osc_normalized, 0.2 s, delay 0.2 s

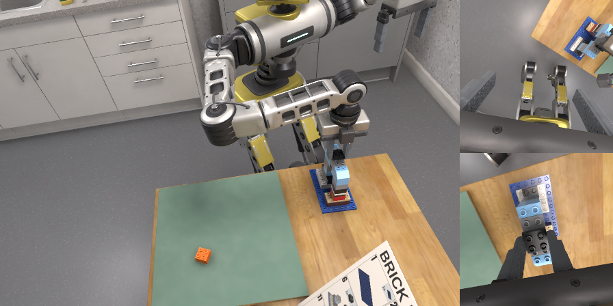R 423 -98 160, 0 0 -100, 42 91 0, 31. L 370 105 386, 0 0 -100, -9 -100 0, 110. Base. Camera 851 -563 823, -65 25 -72, 48 87 -13

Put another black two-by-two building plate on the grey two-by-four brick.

[0.000, 0.000, -0.039, 0.000, 0.000, 0.000, 1.00, 0.000, 0.000, 0.000, 0.000, 0.000, 0.000, -1.00, 0.000, 0.000, 0.000]
